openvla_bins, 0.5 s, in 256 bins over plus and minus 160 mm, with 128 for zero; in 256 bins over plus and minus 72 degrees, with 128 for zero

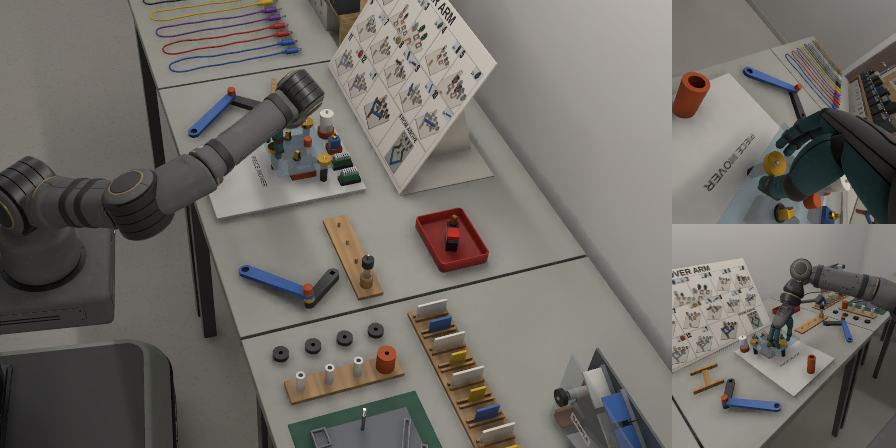R -113 -144 1652, -4 71 70, -34 -67 66, 36, tips 12 15 104, 18 64 105, 4 64 105. Camera 1134, 4 -71 -71

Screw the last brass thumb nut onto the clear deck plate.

128 128 128 128 128 128 75 128 133 128 128 121 128 128 122 128
